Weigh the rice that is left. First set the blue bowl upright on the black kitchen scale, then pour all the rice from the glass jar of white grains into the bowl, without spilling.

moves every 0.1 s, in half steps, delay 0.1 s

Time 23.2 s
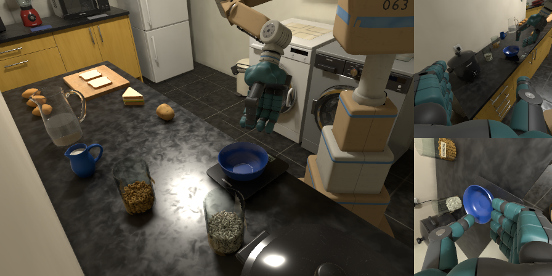C536 R525619432471580448539560570038t500466680i543530683m514530683r486530683l457530683e514549542 L644582355405530495504530595156t500597680i543407683m514407683r486407683l457407683e724584437

hold
hold
hold
R499490494499502498500t500494500i500506500m500506500r500506500l500506500
R493482484500506492500t500489500i500512500m500512500r500512500l500512500
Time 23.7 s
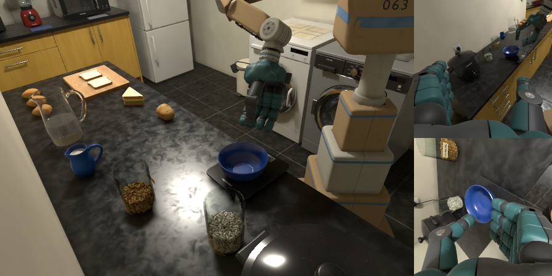C536 R525618432471580448539560570040t500466680i543531683m514531683r486531683l457531683e514548542 L644582355405530495504530595156t500597680i543407683m514407683r486407683l457407683e724584437

R485474468501512486500t500484500i500516500m500516500r500516500l500516500
R475468451499516479500t500481500i500517500m500517500r500517500l500517500
R465466432497520469500t500480500i500518500m500518500r500518500l500518500
R457466420493524461500t500479500i500518500m500518500r500518500l500518500
R455474413488526454500t500479500i500518500m500518500r500518500l500518500
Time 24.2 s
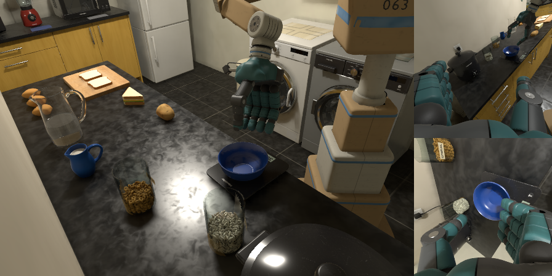C536 R517611416483585450563548561088t500443681i543557684m514557684r486557684l457557684e512548530 L644582355405530495504530595156t500597680i543407683m514407683r486407683l457407683e724584437

R451484412486526454500t500483500i500514500m500514500r500514500l500514500
R449492410482526453500i500509500m500509500r500509500l500509500
R451500410478526454500
R452508415476526455500
R453512419477526458500
